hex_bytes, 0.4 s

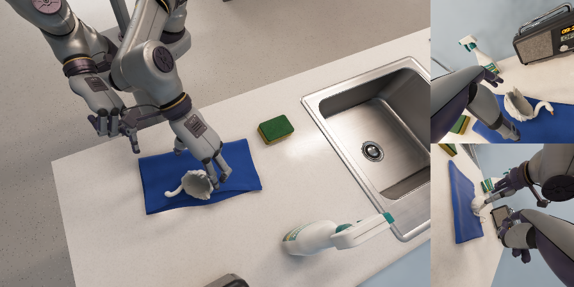R -214 511 235, -8 79 -61, 79 -32 -52, 0, tips 36 86 104, 29 124 132, 6 28 83, -11 24 77. L -8 529 180, 2 99 -16, -79 11 60, 106, tips 17 13 135, 28 -115 137, 6 -115 138, -11 -30 88. Camera 647, 5 91 41, 100 -6 0

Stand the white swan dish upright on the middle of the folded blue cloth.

7FD7CB82F800800800FFF80080080080080080080080080080080080081A7EE8978307E1817000800800800800800800800800800800800800
